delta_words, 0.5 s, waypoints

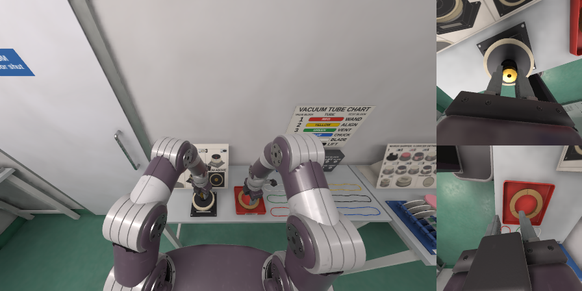R 161 702 354, 0 100 0, -26 0 97, 42. L -84 746 397, 0 100 0, 84 0 -54, 29. Base. Camera 1713, 0 69 73, 100 0 0

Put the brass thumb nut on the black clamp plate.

R right 0 tipaway 0 L down 7 cw 28 close 10 B500500500
